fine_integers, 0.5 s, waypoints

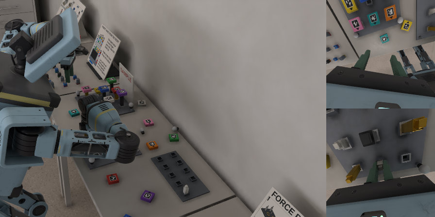R 347 -27 40, 0 0 -100, -1 -100 0, 15. L 361 304 208, 0 0 -100, -50 -86 0, 58. Base. Camera -59 -1319 1114, 43 72 -55, 88 -48 6
34669,-2664,4016,31380,-147,26,1496,36105,30437,20759,30296,-8162,20,5843,0,0,0

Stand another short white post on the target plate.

34663,-2668,4012,31379,-143,34,3396,36118,30440,20774,30296,-8162,23,5843,-4,-5,0
